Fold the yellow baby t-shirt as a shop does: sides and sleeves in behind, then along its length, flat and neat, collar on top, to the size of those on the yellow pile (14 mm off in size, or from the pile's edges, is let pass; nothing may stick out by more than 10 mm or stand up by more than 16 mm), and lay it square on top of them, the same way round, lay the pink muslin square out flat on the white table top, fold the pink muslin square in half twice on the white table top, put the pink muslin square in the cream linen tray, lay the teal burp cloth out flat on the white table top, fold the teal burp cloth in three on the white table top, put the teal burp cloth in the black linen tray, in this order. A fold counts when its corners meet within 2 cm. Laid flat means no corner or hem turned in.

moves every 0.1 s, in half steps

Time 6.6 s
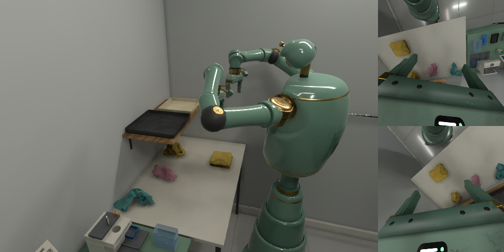C526 R564616592500600499431499427110e629566624 L525618511502600500431501428110e519588442

hold
B502501504
B506504515
R498500499 L498500499 B511508529
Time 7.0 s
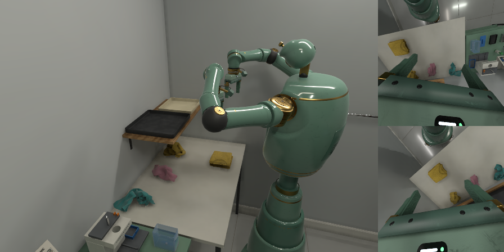C526 R561616591500600499434499425110e626566624 L524618508501600500433501426110e519588441

B516512541
B520515552
B523518561
B525519566
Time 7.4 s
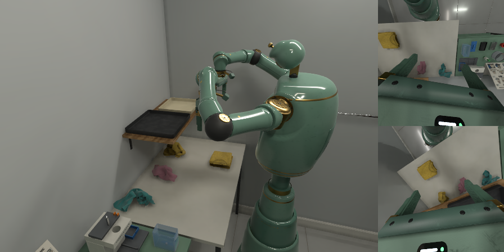C526 R538616578501600499447499416110e600566622 L515618491501600500446501416110e521588425

B525519567
B524519564
B522517557
B519514548
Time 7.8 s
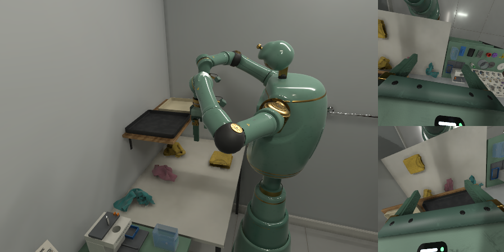C526 R516616560501600499463500407110e568566615 L509618471502600501462501408110e528588407

B514510537
R505498503 B509506523
hold
hold
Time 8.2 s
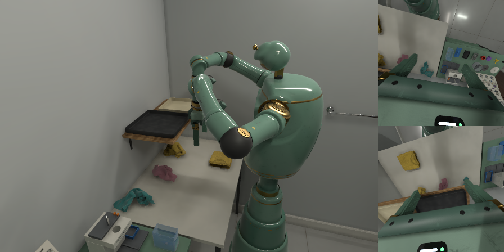C526 R510616554501600499468500405110e556566610 L508618464501600501467501406110e531588400

hold
hold
hold
hold
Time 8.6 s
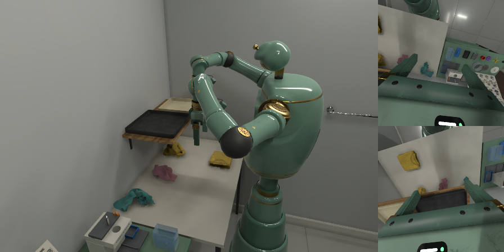C526 R510616555501600499468499405110e556566611 L508618464501600501467501406110e531588400

hold
hold
R502500501 L502500501
R500506500e500504500 L500506500e500506500
